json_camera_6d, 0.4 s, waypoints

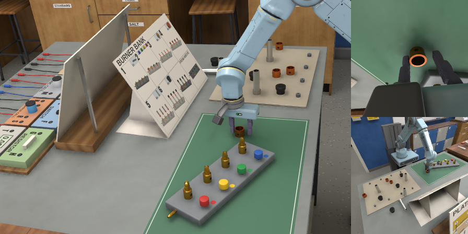R 185 37 1517, 11 85 52, 92 11 -38, 44. Base. Camera 860, -11 -85 -52
{"arm": {"position": [0.185, 0.037, 1.517], "rotation": [0.380, -0.516, 0.768, 0.919, 0.111, -0.379], "gripper": 0.044}, "base": [0.000, 0.000, 0.000]}

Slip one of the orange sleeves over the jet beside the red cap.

{"arm": {"position": [0.185, 0.038, 1.518], "rotation": [0.380, -0.516, 0.768, 0.918, 0.112, -0.380], "gripper": 0.020}, "base": [0.000, 0.000, 0.000]}
